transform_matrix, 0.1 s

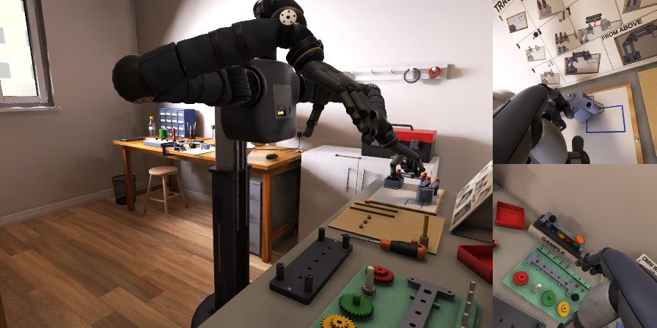R 448 -377 314, 0 0 -100, 100 0 0, 96, tips 15 -12 123, 21 106 124, 4 106 125, -13 107 122, -28 104 102. L 490 243 91, 3 1 -100, -89 -44 -4, 15, tips 17 -25 106, 17 -68 108, 6 -43 74, -10 -40 66, -21 -39 60. Base. Camera 646 -942 388, -57 79 -22, 81 59 0
right matrix: 0.000 1.000 -0.001 0.448 1.000 0.000 0.001 -0.377 0.001 -0.001 -1.000 0.314; gripper: 0.096; thumb: 0.015 -0.012 0.123; index: 0.021 0.106 0.124; middle: 0.004 0.106 0.125; ring: -0.013 0.107 0.122; little: -0.028 0.104 0.102
left matrix: 0.445 -0.895 0.033 0.490 -0.895 -0.445 0.014 0.243 0.002 -0.036 -0.999 0.091; gripper: 0.015; thumb: 0.017 -0.025 0.106; index: 0.017 -0.068 0.108; middle: 0.006 -0.043 0.074; ring: -0.010 -0.040 0.066; little: -0.021 -0.039 0.060
base: 0.000 0.000 0.000

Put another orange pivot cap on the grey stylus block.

right matrix: 0.000 1.000 -0.001 0.448 1.000 0.000 0.001 -0.376 0.001 -0.001 -1.000 0.314
left matrix: 0.333 -0.942 0.034 0.449 -0.943 -0.333 0.010 0.198 0.002 -0.036 -0.999 0.077; gripper: 0.016; index: 0.017 -0.069 0.108; middle: 0.006 -0.043 0.075
